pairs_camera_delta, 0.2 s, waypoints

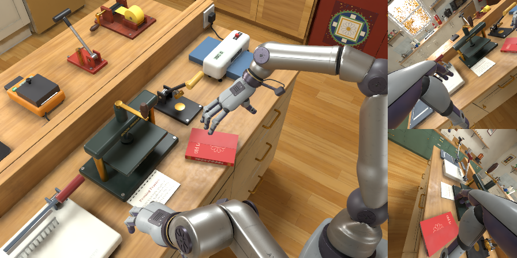R 118 -23 1184, -2 62 79, -89 35 -30, 106, tips 17 -32 124, 31 134 124, 5 135 125, -20 135 121. L -67 234 817, 0 63 77, 77 49 -41, 106, tips 17 12 136, 28 -115 137, 6 -116 138, -18 -116 134. Camera 1070, 0 -64 -77

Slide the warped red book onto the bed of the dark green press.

R: position x=+0 y=+11 z=+15 rotation rx=+0.0 ry=-5.7 rz=-6.9 thumb thumb_x=+0 thumb_y=+0 thumb_z=+0 index index_x=+0 index_y=+0 index_z=+0 middle middle_x=+0 middle_y=-1 middle_z=-1 ring ring_x=+0 ring_y=+0 ring_z=+0 | L: position x=+0 y=+0 z=+0
